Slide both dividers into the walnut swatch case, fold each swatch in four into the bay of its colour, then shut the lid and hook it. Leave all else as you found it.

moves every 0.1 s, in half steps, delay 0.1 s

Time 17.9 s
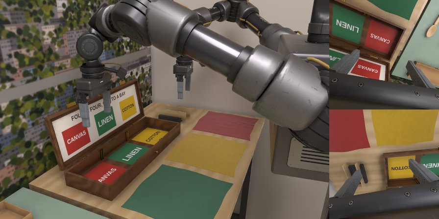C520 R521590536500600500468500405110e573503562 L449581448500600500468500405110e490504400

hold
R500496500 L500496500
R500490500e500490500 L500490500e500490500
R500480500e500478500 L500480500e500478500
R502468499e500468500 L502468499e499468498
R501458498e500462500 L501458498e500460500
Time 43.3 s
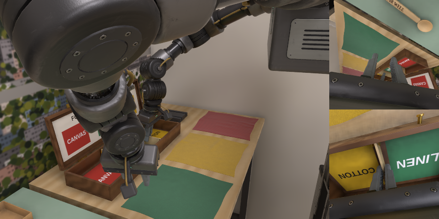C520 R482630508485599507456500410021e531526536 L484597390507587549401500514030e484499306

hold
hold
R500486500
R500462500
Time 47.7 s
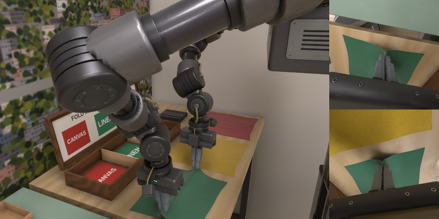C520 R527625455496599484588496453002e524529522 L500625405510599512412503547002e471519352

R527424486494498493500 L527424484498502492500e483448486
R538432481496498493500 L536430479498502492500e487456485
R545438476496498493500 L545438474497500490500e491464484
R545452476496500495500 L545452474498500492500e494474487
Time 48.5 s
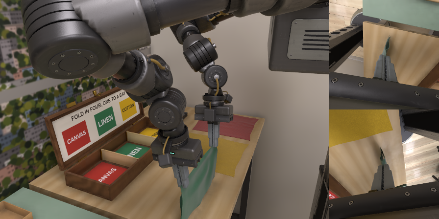C520 R539605449502598479588489454002e519520520 L512606399518598511413511548002e468508347

hold
R501502502
hold
hold
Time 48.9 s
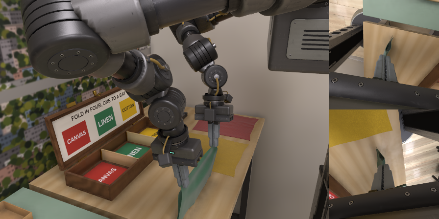C520 R539606449502598479588488454002e519520520 L512606399518598511413511548002e468508347

R488510508 L487510506498500499500
R470524517499500498500 L469524515
R453538526498500494500 L451536525497502497500
R443546533496500493500 L442546529496502495500
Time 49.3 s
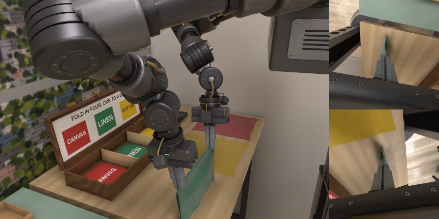C520 R534610451503598478588487454002e521521524 L507610401520598509413513548002e468509349

R440550536496498495500e520508532 L439552533496500493500
R438554537496498495500e514506521 L439554533496500495500
R439554534498500494500 L438552531496500495500
R439554534498500494500 L438552531496500495500
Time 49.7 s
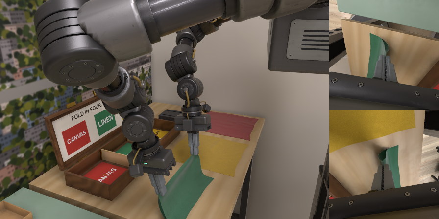C520 R521620458508597476587482455002e524523528 L494620408524597507414518548002e469513356

R439552534496500495500 L439554533496502495500
R438552537496500495500 L437554533497502497500
R438548537498500494500 L439548533497500497500e512526569
R440542536499500496500 L439540533497500497500
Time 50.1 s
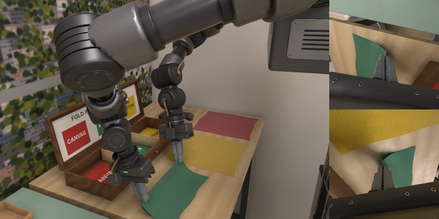C520 R509630465512596474586477456002e525526526 L482630414528596505415523548002e471519368

R445530533499500496500 L446530528497500497500
R455522526499498498514 L456522521497500497514
R470512519499498498500 L470512513
R486506510500500500500 L483506507
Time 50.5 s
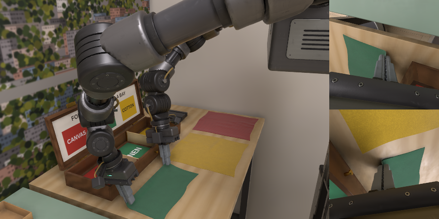C520 R500635470515595473586474457012e523528521 L473635419531595503416526547013e474523380

R495502504
hold
R498500501
hold
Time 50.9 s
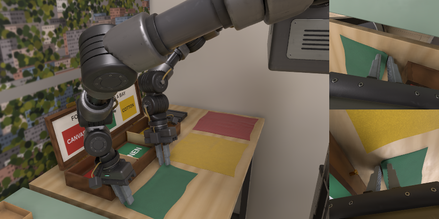C520 R500635470515595473586474456016e523528521 L472635419531595503416526547016e474523381

hold
hold
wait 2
R495490504502506506500 L493490504499508511500
R490478507503514512500 L488478508498518521500
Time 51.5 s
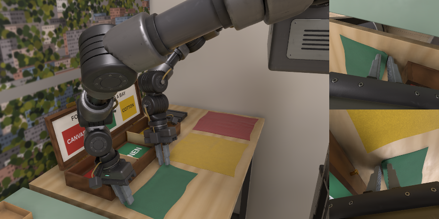C520 R499635470513595473586476455016e524528522 L472635420528596502416524549016e474523381

R493456504504526520500e519478559 L492454507494532537500
R504442493502536529528e529478571 L498438509489544549528e481446506
R521446467501546537500 L500444521487548554500e496470530
R537464441497552540500 L499464538484546551500e515492566
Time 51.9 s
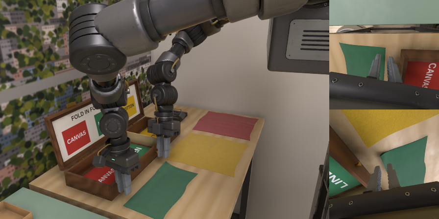C520 R499625469489596475576492435016e529525534 L471625422498600493428504569021e471514382

R545482420492558536500 L503482551481548541500e531502597
R543494412488562531500 L509494558478554531500e541518596
R535498413483568520500 L521500556478564519500e542516586
R525500415481574508500 L535502550479572508500e538516564
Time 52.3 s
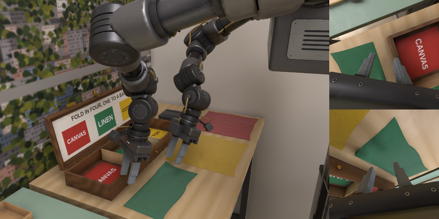C520 R508622452459589480542499409044e537540530 L472622433471595486459501591044e477516400

R513500423484576501500 L543502541483574499500e526514540
R504502430489576499500 L547504534487576491500e512514513
R496504443496576499500 L544502529492576488500e497506490
R493506454502576499500 L541504526497574484500
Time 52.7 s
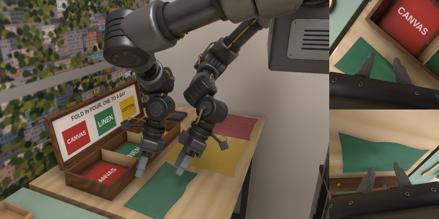C520 R509622438453588496490490401044e548561511 L481623440469595493512511599044e480517404

R492506467506566500500 L535504521502564485500
R495504474509552502500 L528502517505550488500e486498475
R496500487505530503500 L515502508504528493500
R498500494
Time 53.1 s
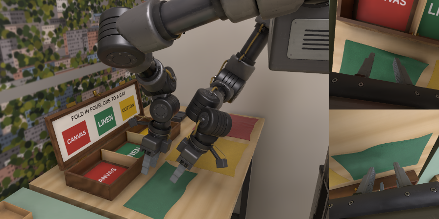C520 R508623433455588517454494411044e557569492 L487623444476597505546507588044e478517400

hold
hold
R500500500 L501498502
hold
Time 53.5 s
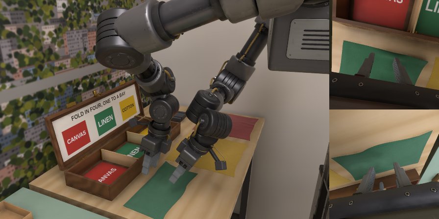C520 R508623433454587517454493411044e556569493 L487623444477597505547507588044e478517400

hold
R499500498
R499500498
hold
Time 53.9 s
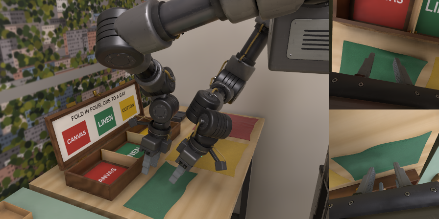C520 R508623433454587517454493411044e556569492 L487623444477597505547506588044e478517400

hold
hold
R501524498497502482500 L505526496494502481500
R505546496494502464500 L511552495492502465500
R510554497492502465500 L509558495492500465500
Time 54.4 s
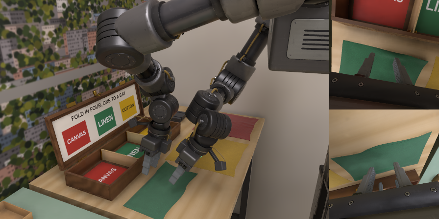C520 R508626432462591516453496412044e560571488 L488627444485599503548505588044e478520398

R508546498495502476500 L506546498495500476500
R502538501 L504538501499500488500
R501530502499500496500 L502532501
R501518502 L502518499
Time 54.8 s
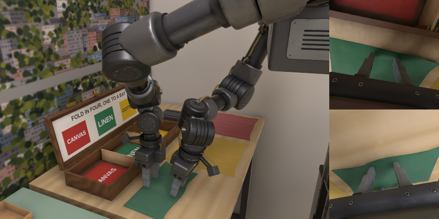C520 R509636432476596514452501412044e560571486 L489636443500600500548500588044e481525399

R502508499500500500460 L500506500500500500490
R502508499500500500490 L499506498500500500490
R502508499499500498490 L498506501500500500490
R502508501499500498490 L496506501500500500490
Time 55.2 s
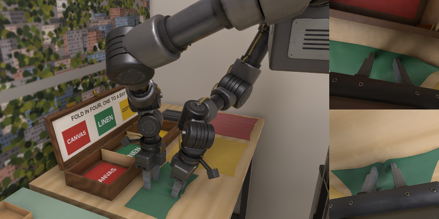C520 R509636432475596514452500412018e560571486 L489637443500600500548500588034e481525399

R502508501500500500490 L496506501500500500490
R502508501500500500490 L498506499500500500490
R501508502499500498494 L498506499500500500490
R501508502499500498494 L498506499500500500490
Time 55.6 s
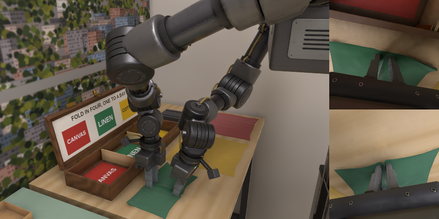C520 R509636432475596513452500412013e560571486 L489637444500600500548500588016e481525399

R501508502500500500494 L498506499500500500492
R501508502500500500495 L499506498500500500494
hold
L499506498500500500495
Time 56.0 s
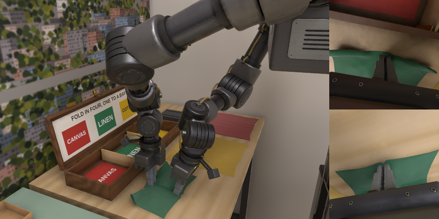C520 R509636432475596513452499412004e560571486 L489637444500600500548500587003e481525399

hold
hold
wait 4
R501486504499498502500 L500486500497500503500
R501464502495498506500 L499464498494500508500
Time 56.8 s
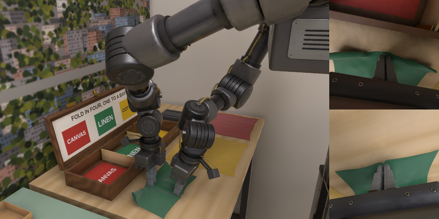C520 R509636432475596513452499412003e561571486 L489637443500600500549500587002e481525399

R498442501493498510500 L500440500493500510500
R501430502493498512500 L502428499491500511500
R502424501491498513500 L502422499489500512500
R500424500491500513500e541514482 L502424499489500514500
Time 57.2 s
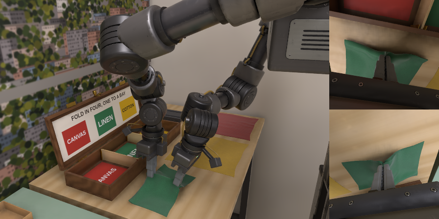C520 R509624432468595508454492412003e569575487 L489625443493600495548508587002e479516402

R498426501491498513500 L500424500489500514500
R496428501493498512500 L500426500489500512500
R498438501495500510500 L502436499490498509500
R498450501495500510500 L502452499494500508500
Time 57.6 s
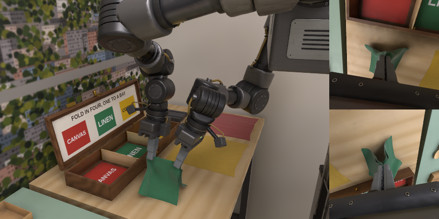C520 R509609432461592501456482412003e577577482 L489609443484598488547518586002e478506408

R501470502 L502472499497500505500e503474516
L500490500
hold
hold
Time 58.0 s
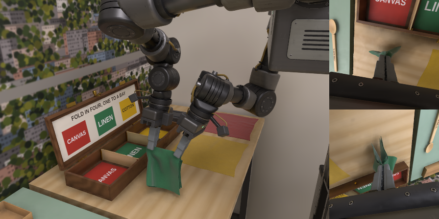C520 R509604432457591499457479412003e579578481 L489604443481597486546521586002e479503409

hold
hold
hold
R500500500
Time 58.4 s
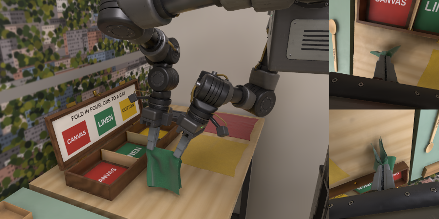C520 R509604432457590500457479412003e579578481 L489604443481597486546521586002e479503409

hold
hold
R504500522508480500500 L500500508508480500500
R510500547516460499500 L503500516516458499500
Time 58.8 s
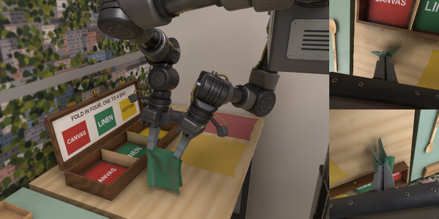C520 R509604433457590500458480412003e580578481 L489604443482597486545521587002e478503409

R514500571524444497500 L505500524525440499500
R516498583529436498500 L506500527529432500500
R515498585532432497500e559502458 L508500529533428499500
R508498583537434498500e538498460 L510500528536430496500
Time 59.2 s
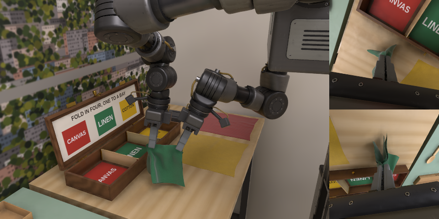C520 R511604447459591498496496400003e593579476 L490604448486599497505504600002e476507402

R503500582538436495500 L513498530538430495500
R501500583540436495500e512500490 L515500529540432495500
R498498580540438495500e505502517 L519500530540434495500
R495498576541438496500e498504530 L522500531541434496500
